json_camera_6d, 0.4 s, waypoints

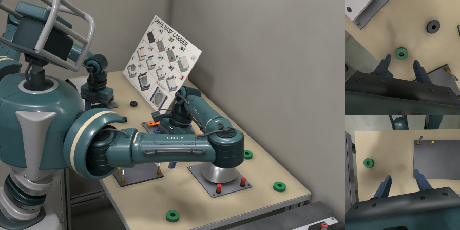R -23 135 1548, -34 90 28, -63 -44 64, 60. L -274 7 1833, -6 86 50, 92 25 -31, 60. Base. Camera 1002, 6 -86 -50
{"right": {"position": [-0.023, 0.135, 1.548], "rotation": [-0.696, -0.040, -0.717, -0.632, -0.440, 0.638], "gripper": 0.060}, "left": {"position": [-0.274, 0.007, 1.833], "rotation": [0.391, -0.440, 0.808, 0.918, 0.248, -0.309], "gripper": 0.060}, "base": [0.000, 0.000, 0.000]}

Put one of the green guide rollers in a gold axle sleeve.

{"right": {"position": [0.123, 0.137, 1.554], "rotation": [-0.915, -0.124, -0.384, -0.271, -0.515, 0.813], "gripper": 0.060}, "left": {"position": [-0.276, -0.001, 1.843], "rotation": [0.391, -0.444, 0.806, 0.918, 0.251, -0.308], "gripper": 0.060}, "base": [0.000, 0.000, 0.000]}
